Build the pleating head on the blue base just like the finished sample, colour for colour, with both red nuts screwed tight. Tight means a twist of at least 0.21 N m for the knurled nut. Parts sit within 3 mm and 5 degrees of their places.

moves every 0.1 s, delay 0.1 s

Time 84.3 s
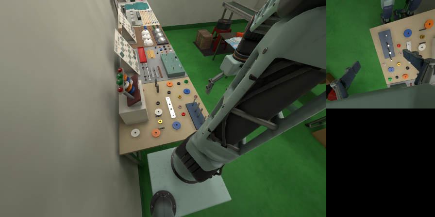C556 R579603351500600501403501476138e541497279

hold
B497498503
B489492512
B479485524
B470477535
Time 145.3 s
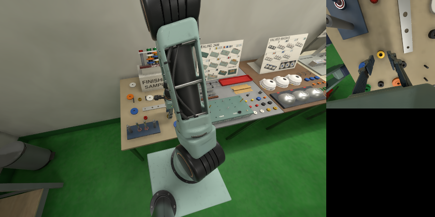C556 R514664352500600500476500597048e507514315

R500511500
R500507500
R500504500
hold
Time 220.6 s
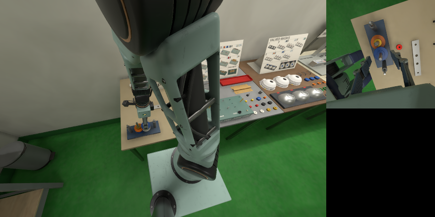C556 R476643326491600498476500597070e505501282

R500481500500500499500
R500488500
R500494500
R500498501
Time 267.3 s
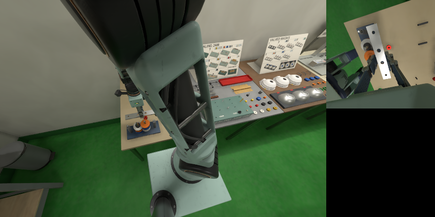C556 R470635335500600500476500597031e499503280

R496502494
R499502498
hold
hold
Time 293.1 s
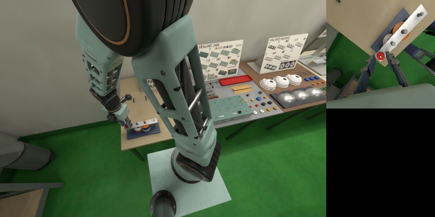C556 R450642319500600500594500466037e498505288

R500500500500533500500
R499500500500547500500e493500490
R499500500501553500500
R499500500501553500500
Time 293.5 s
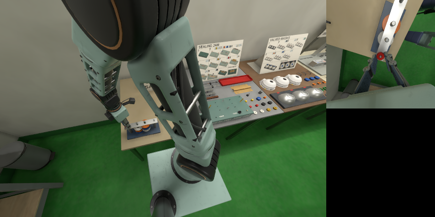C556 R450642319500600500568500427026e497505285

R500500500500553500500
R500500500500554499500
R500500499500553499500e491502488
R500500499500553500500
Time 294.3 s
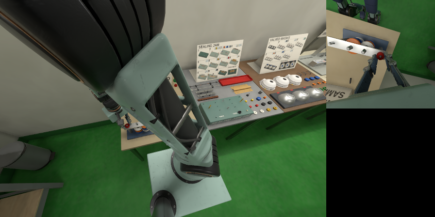C556 R450642319500600500422500437026e490507276

R499500498500553500500
R499500498500554500500
R498500498500553500500
R498500498500554499500e487507482
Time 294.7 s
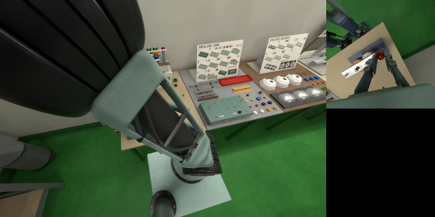C556 R450642319500600500401500514026e487508271

R497500498500553499500
R497500498501553500500
R497500498501553500500
R497500499500554500500
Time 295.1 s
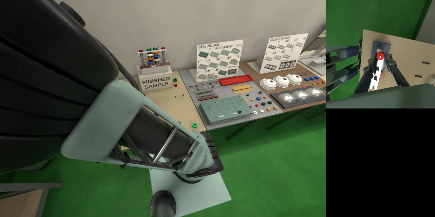C556 R451642319500600500443500582026e481511264

R497500499500553500500e485512481
R497500499501554500500
R497500500501554500500
R497500500501555500500
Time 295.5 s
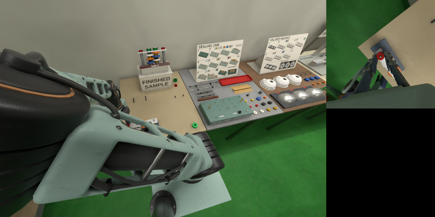C556 R451642319500600499521501598026e476516256

R497500500501553500500
R497500501501551500500e485519481
R497500501501542500500
R498500501501531499500
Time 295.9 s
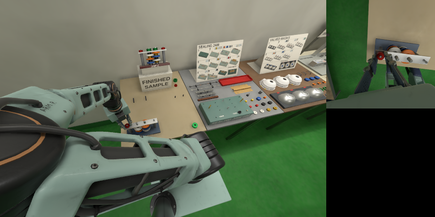C556 R451642318499600499585501552026e470523249

R498500501501517500500e493510492
hold
hold
hold
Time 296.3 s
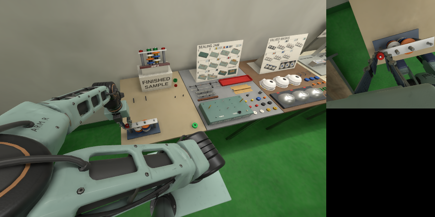C556 R451643318500600500597501525026e467528245

R500500500500500500500
hold
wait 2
R499500501500491500515
R498500501500481500511
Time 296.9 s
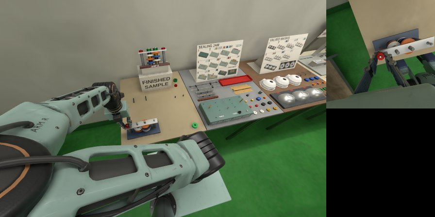C556 R451643318500600500597500526026e467528245

R498500501500468500500
R500500500500455500500
R501500501500450500500
R501500501500449500500e512485516
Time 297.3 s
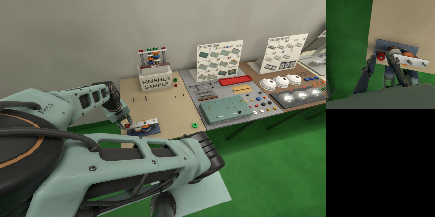C556 R450643319500600500569500573037e470523249

R500500500499448501500
R500499500499450501500
R500499500500449500500
R499500500500450500500e511491514
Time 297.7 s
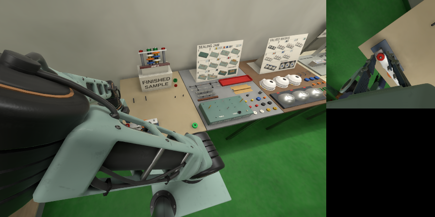C556 R450643319500600500497500600037e476516257

R499500500499450500500
R500500500499450501500
R500500499500450501500
R500500499500450500500
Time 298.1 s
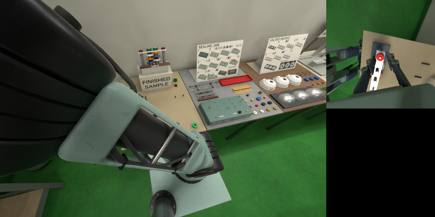C556 R450643319500600500428500569037e481511264

R500500500499449500500e508495512
R500500501499449500500
R500500499500449500500
R500499499500450501500
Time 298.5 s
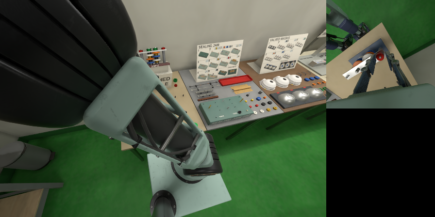C556 R450642319501600500400501499037e486509270

R500500500499449501500
R500500500499450500500
R500500500500450500500
R500500499500449500500e506497508
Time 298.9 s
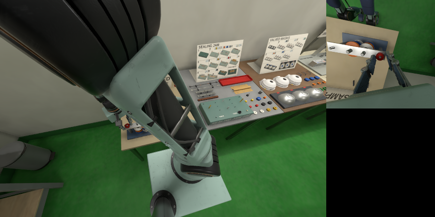C556 R450642319500600500430500429037e490507276

R500500500499450500500
R500500500499450500500
R500500500499449500500
R501500500500451500500
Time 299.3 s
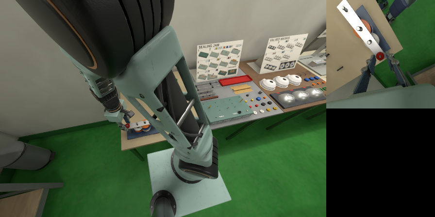C556 R450643318500600500500500400037e493506281

R500500500500460501500
R500500500499470501500e503499503
R500500500500484500500
hold
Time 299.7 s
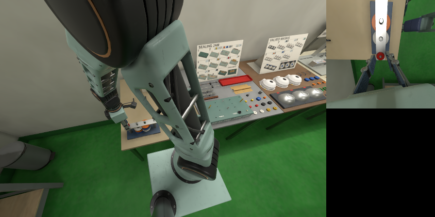C556 R450643319500600500553500415037e495505284

hold
hold
R500500500500508500479
R500500500500518500500
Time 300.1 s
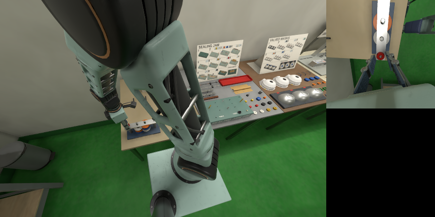C556 R450643319500600501553501415037e495505284

R500500500500532500500
R500500500500545500500
R500500499500550500500
R500500499500552499500
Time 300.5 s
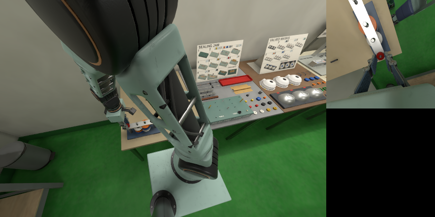C556 R450643319500600501500501400027e494506281

R500500499500551499500
R500500498500552500500e491503487
R500500498501552500500
R499500498500550499500
